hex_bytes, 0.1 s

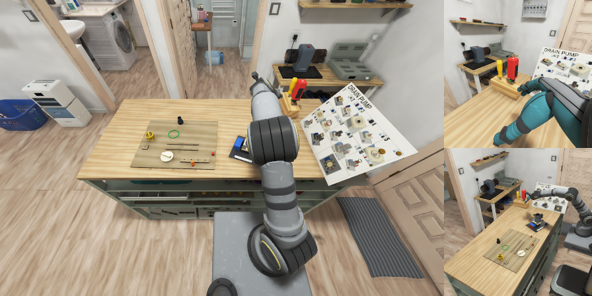R 217 448 641, -12 77 63, 98 0 18, 81, tips 13 -9 103, 20 88 104, 5 89 106. Base. Head 0 53. Camera 675, 0 80 60, 100 0 0

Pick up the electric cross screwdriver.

8007FA7FE80080080000080080080080680D7FD8008008008087F3800800800
